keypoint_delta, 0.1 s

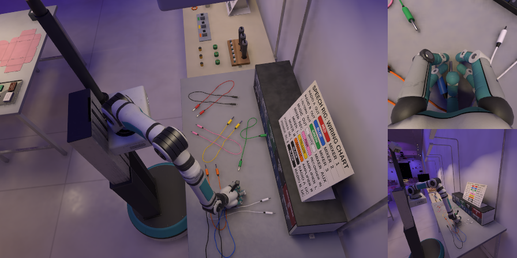R 55 1359 455, 50 75 44, -7 54 -84, 26, tips 0 -25 147, 24 -8 147, 12 13 146, 13 -17 93, -15 -8 147. Base. Camera 2225, -11 84 53, 99 13 0

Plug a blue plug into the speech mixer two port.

R486501489501498504500503497t500500500i500500500m497509502r500500500l490507501 B500500500
